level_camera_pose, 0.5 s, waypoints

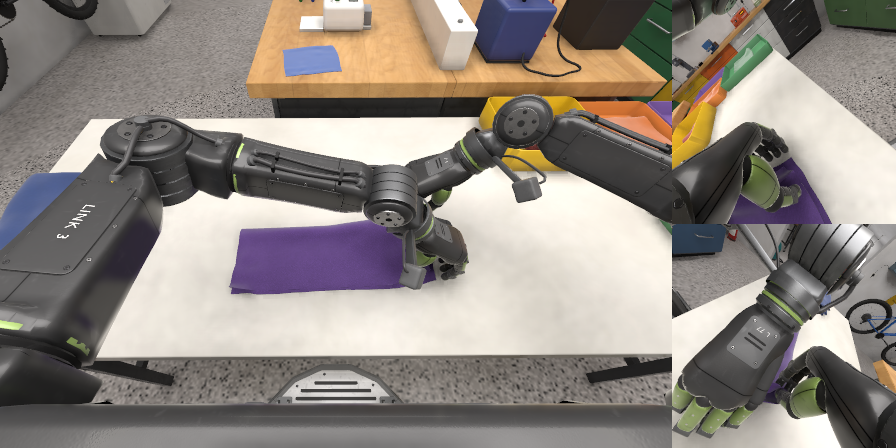R 147 431 317, 0 100 0, -100 0 -2, 0, tips 15 44 122, 21 58 126, 4 55 125, -12 51 121, -27 53 109. L 169 480 225, -3 100 0, -100 -3 -1, 49, tips 15 -15 124, 21 -79 126, 4 -79 125, -12 -79 121, -28 -82 109. Base. Head 0 55. Camera 511, 0 82 57, 100 0 0
R537608329500600500400500498000t500500500i500500500m500500500r500500500l500500500 L542620306497600500400497499049t500500500i500500500m500500500r500500500l500500500 B500500500 E500500

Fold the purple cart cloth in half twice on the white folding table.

R536605329500600500400500498000t501509497i499490497m500497499r500501500 L544619306497600500400497499050
